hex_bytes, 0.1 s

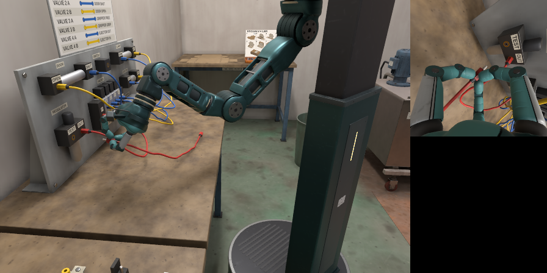R -284 353 751, -72 68 14, -22 -41 88, 10, tips 0 -16 135, 8 5 133, -14 8 135. Base. Camera 1290, -1 42 91, 100 2 0

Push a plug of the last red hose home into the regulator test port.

8778568AC7A480E79EFFF80080080080180180E800800800800800800
